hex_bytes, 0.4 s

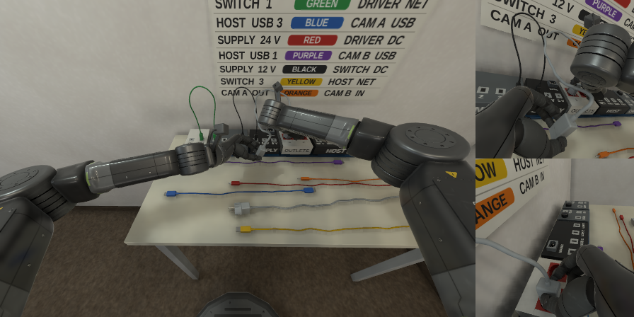R 216 373 544, 5 77 63, 100 -1 -7, 8, tips 19 30 124, 17 61 126, 6 45 63, -10 43 56, -22 42 50. L 64 352 379, 86 52 3, 1 4 -100, 19, tips 15 -30 124, 23 -64 125, 6 -63 125, -10 -43 56, -22 -42 51. Base. Head 0 35. Camera 465, 0 70 71, 100 0 0

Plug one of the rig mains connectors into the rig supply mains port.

81981E80285680D7A1FFF8008008008008008008008008008008008008008008007FD7FC801800800800F59800800800800800800800800800800800800800800800800800800800800
